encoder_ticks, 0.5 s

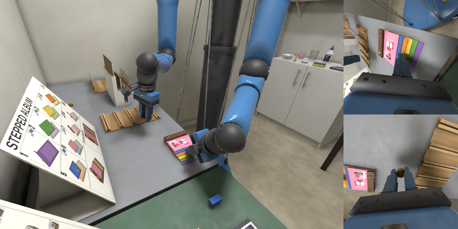R joints -20 -5 109 -6 -105 -155, 385 -126 91, 1 -10 -100, -11 -99 10, 22. L joints 2 10 70 37 -103 -30, 407 96 30, -34 -60 -72, 35 63 -69, 0. Torso joints 732. Base. Camera 858 277 458, -75 -44 -50, -52 86 2
1817,1991,3289,1982,851,288,22,2071,2158,2845,2473,875,1701,0,732,0,0,2048

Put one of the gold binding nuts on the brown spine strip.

1676,2036,3211,2036,894,176,9,2071,2158,2846,2473,875,1702,0,732,0,0,2048
